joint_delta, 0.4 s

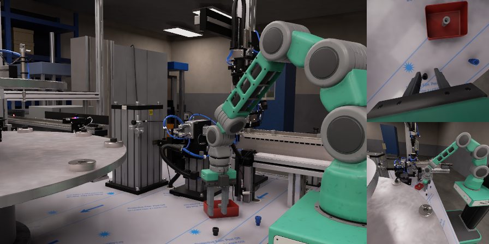R joints 22 22 31 90 0 36 11, 494 -172 772, 3 -1 -100, -54 -84 -1, 40. Torso joints 505. Camera -23 734 1169, 59 -80 -9, -81 -59 1

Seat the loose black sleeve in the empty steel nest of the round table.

R475481511530495493528500
